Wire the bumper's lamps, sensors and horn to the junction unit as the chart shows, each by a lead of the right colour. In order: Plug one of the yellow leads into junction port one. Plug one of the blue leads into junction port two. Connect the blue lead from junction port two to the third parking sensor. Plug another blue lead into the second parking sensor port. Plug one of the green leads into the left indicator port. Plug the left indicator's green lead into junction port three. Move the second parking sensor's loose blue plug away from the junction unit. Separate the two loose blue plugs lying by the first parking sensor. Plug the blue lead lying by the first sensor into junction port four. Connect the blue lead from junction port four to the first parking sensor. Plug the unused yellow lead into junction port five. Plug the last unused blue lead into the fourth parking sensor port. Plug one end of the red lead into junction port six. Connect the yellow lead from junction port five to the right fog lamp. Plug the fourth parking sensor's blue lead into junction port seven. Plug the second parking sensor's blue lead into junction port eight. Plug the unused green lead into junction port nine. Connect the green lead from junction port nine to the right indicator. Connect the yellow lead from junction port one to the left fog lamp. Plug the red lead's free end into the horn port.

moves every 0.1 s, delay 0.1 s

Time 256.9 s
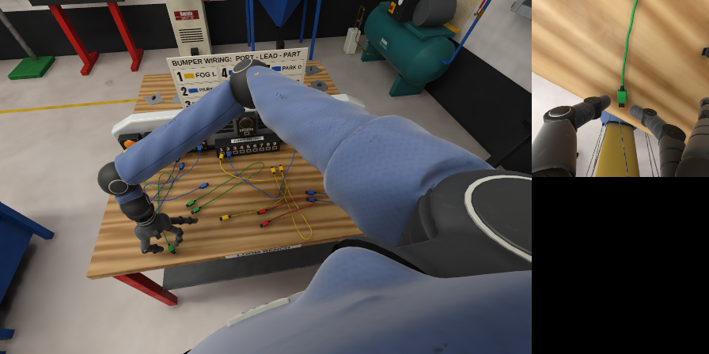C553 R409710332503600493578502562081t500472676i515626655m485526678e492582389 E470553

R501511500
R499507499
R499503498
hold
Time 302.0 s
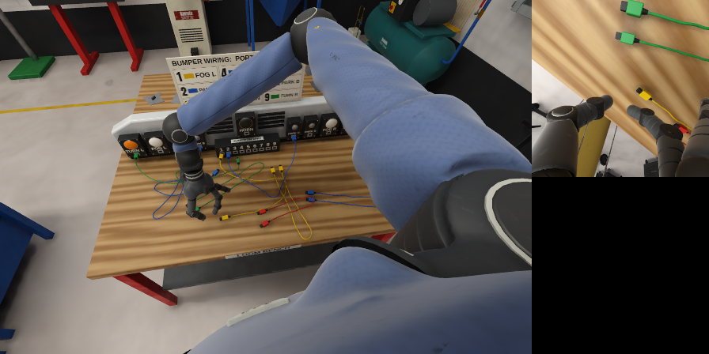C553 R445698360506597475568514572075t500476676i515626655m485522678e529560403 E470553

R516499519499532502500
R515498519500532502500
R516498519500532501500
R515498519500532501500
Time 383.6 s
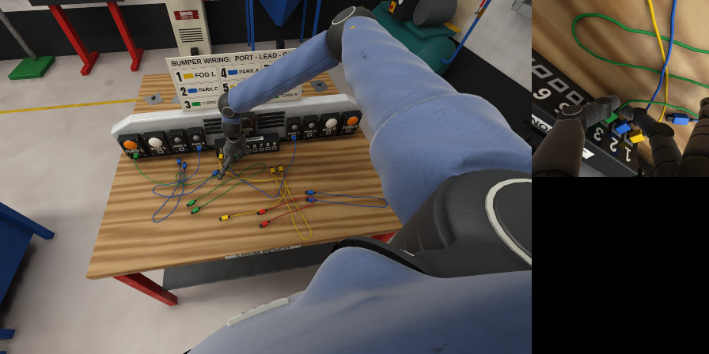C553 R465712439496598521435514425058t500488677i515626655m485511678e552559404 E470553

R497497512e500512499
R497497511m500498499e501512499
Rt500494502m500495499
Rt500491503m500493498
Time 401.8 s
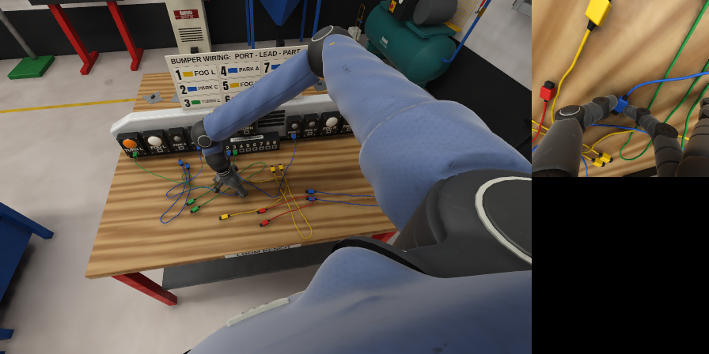C553 R470713392519598510422509562066t500482677i515626655m485516678e541569403 E470553

Rt500493499m500506500
Rt500497501m500501501
Rt500500502m500499501
Rt500503501
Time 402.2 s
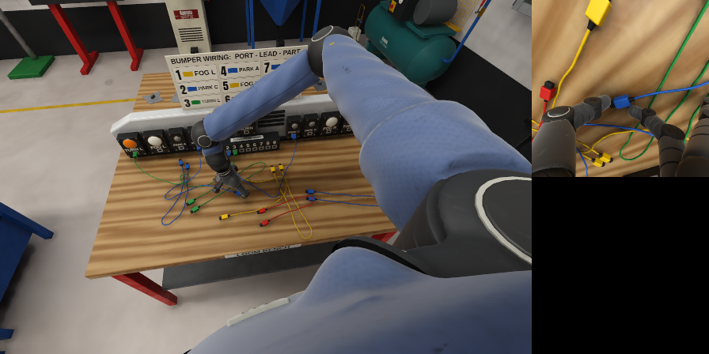C553 R470713392519598510422509562081t500472676i515626655m485524677e541569403 E470553

Rt500503500
Rt500502500
hold
hold
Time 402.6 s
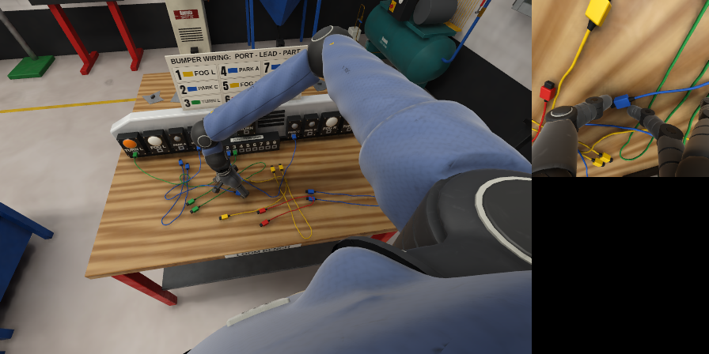C553 R470713392519598510422509562077t500475677i515626655m485523678e541569403 E470553

hold
R501485497e503491501
R501471495e507483502
R502466493e510479503
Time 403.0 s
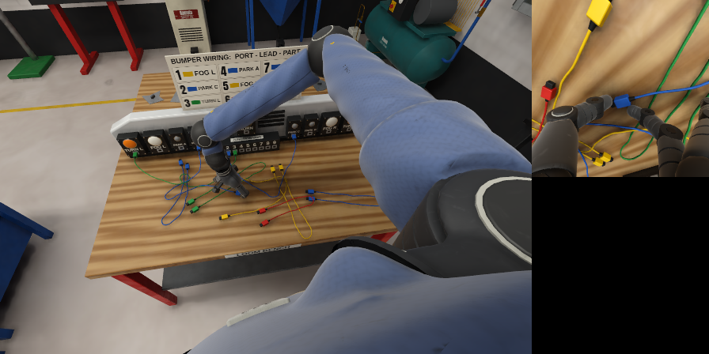C553 R470712392519598510422509562077t500475677i515626655m485523678e542568403 E470553

R504471491500500500500e508484502
R502481494t500501500
R500492497
hold
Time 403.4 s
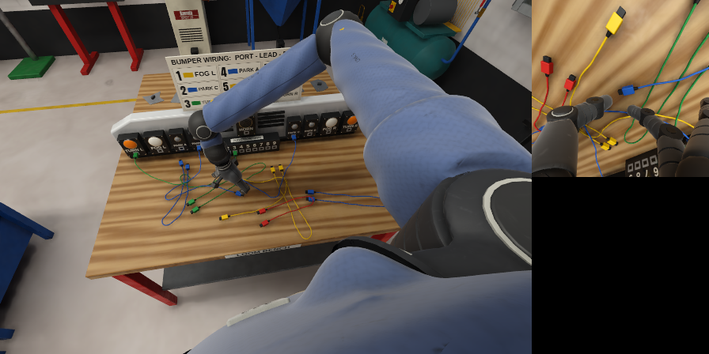C553 R471701390518598511422508562076t500475677i515626655m485523678e545561404 E470553

hold
hold
hold
R498497505500494500500
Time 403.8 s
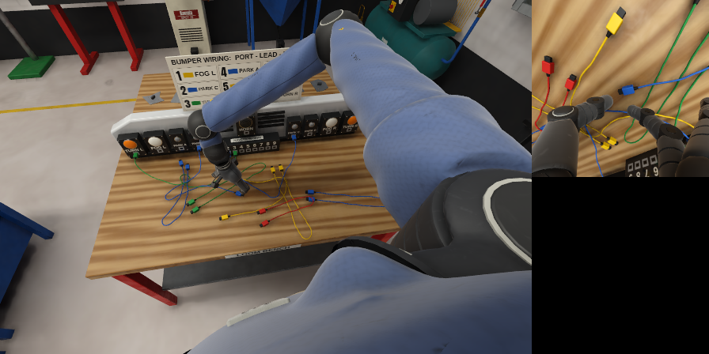C553 R471701390518598510422508562076t500476677i515626655m485523678e545561404 E470553

R496497512500486500500
R495496519499479499500
R493496523499474499500e501490501
R492496527499471499500e501488501
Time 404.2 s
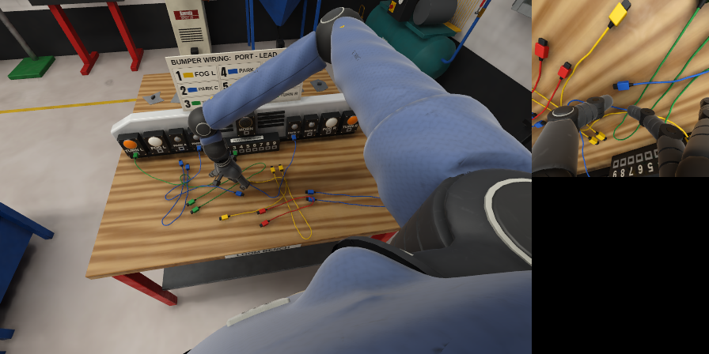C553 R470700395517598512412509547076t500476677i515626655m485523678e545559404 E470553

R492495528500470499500e503488501
R492495528500469500500e504490500
R492495528500469500500e506491500
R492495528500469499500e506491501
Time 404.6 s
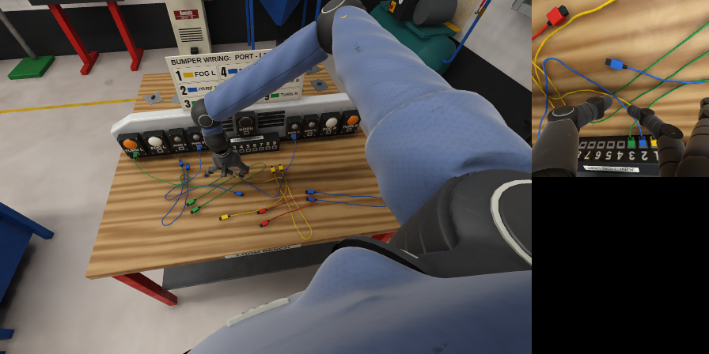C553 R466699407512598517401511504076t500476677i515626655m485523678e545554404 E470553

R493495528501469499500
R493496528501469499500e506491501
R492493529500470499500e510496501
R492495527500471499500e513506500
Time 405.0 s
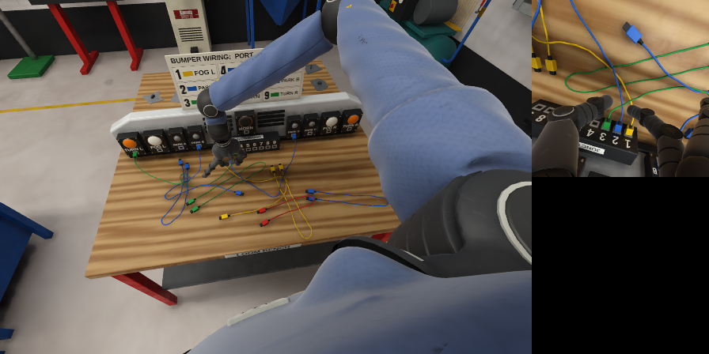C553 R462697420504598521409513460076t500476677i515626655m485523678e547548404 E470553

R494498526501473499500
R494503523501479500500
R495509519501487500500
R496515514501494500500
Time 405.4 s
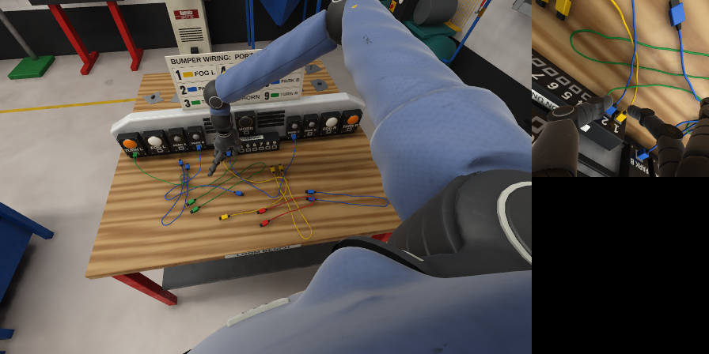C553 R459697432498598521431514429076t500476677i515626655m485523678e549549404 E470553

R497516511e498521499
R499509506
R501502502
hold
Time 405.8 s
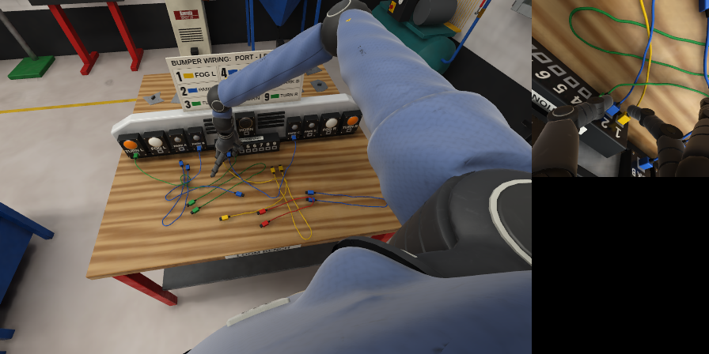C553 R458705437497598521435514425076t500476677i515626655m485523678e549556404 E470553

hold
Rt500504500m500496500
hold
hold
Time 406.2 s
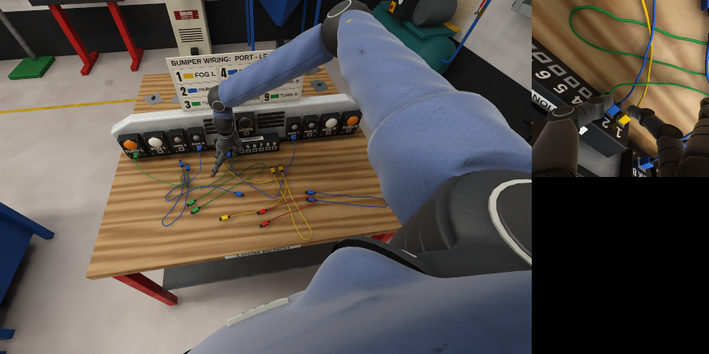C553 R458705437497598521435514425075t500477677i515626655m485522678e549556404 E470553

hold
hold
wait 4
R497504499
R494510499
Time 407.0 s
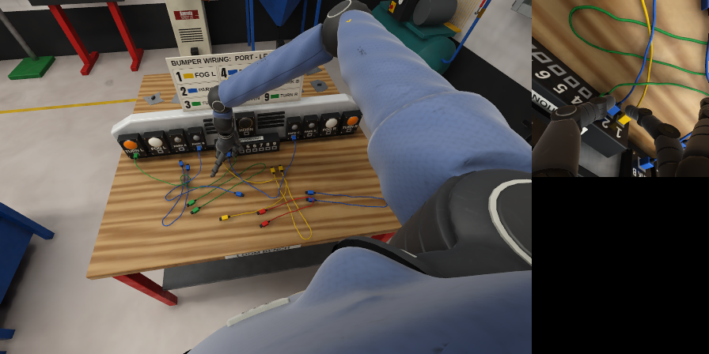C553 R458705437497598521435514425070t500480677i515626655m485519678e549556404 E470553

R494512499
R496510500
R498508500
R500507500
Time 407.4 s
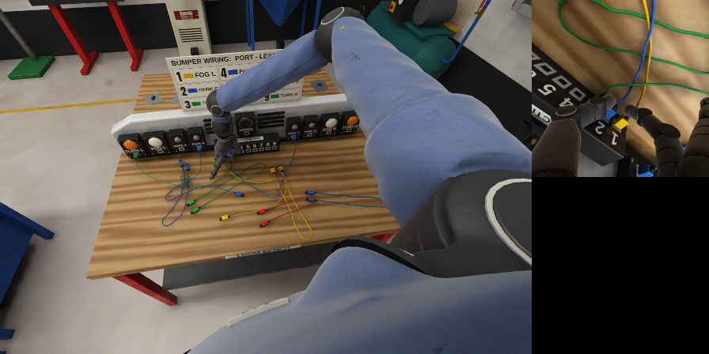C553 R456710437497598521435514425070t500480677i515626655m485519678e546560404 E470553

R500505500t500498500
Rt500496500
Rt500494501
Rt500492502
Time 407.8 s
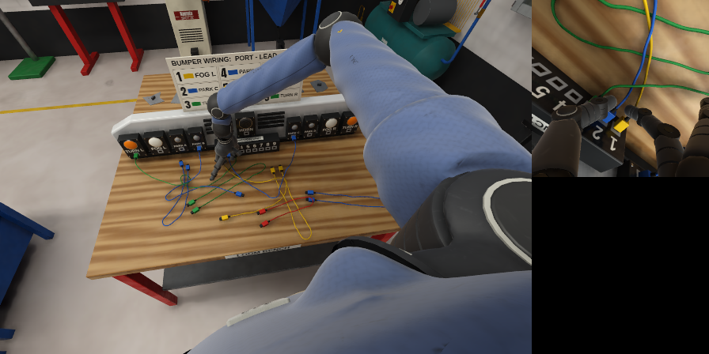C553 R456712438497598522435514425067t500482675i515626655m485518677e545562404 E470553

Rt500498503m500493501
Rt500507503
hold
Rt500508502
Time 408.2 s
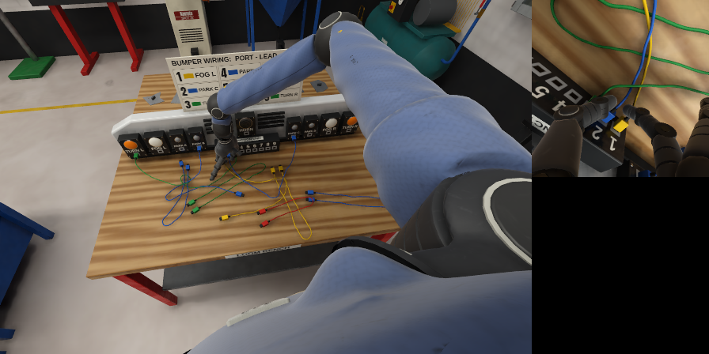C553 R456712438497598522435514425064t500484678i515626655m485515679e545562404 E470553

Rt500508499
Rt500507497
Rt500503496
Rt500498498
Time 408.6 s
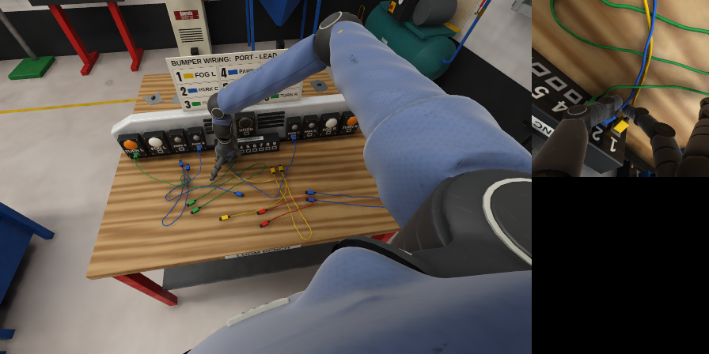C553 R456712438497598521435514425055t500493677i515626655m485514679e545562404 E470553

Rt500496500
Rt500496501
hold
hold
R500497503
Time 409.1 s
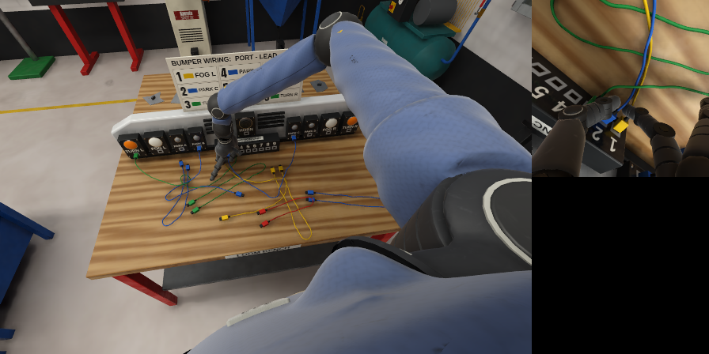C553 R456712438497598521435514425059t500489676i515626655m485514679e545562404 E470553

R499495506
R498495509
R498496510
R498497509t500498500m500488495
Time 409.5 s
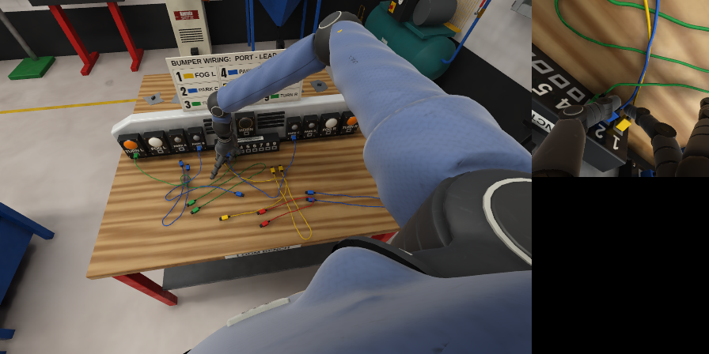C553 R456712440497598521436514425059t500490676i515626655m485518681e545561404 E470553

Rt500493502m500482493
R497497506t500489504
Rt500484505
Rt500480507
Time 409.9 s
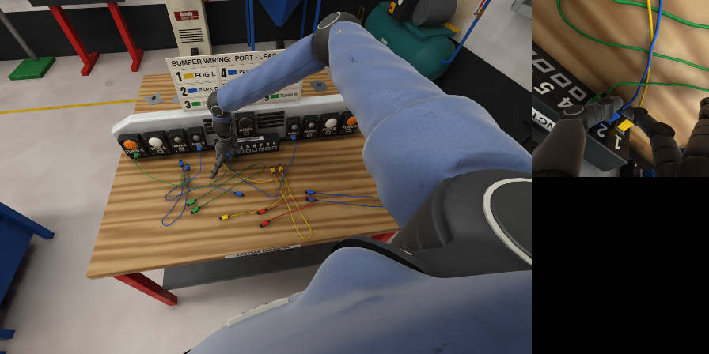C552 R456712441497598521436514425054t500492675i515626655m485512678e544562404 E470553

R498497505t500478507
R499497499t500478507
R501495493t500477507e505498500
R501486491t500482505e506489501
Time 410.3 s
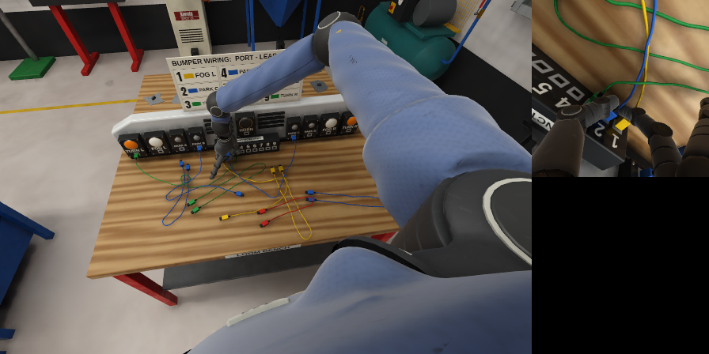C552 R456711439497598521435514425060t500484678i515626655m485506676e544562405 E470553

R499475490t500492502
R486470484500499501500t500505498
R469469477500499502500t500517494
R456473473t500514495e471492499
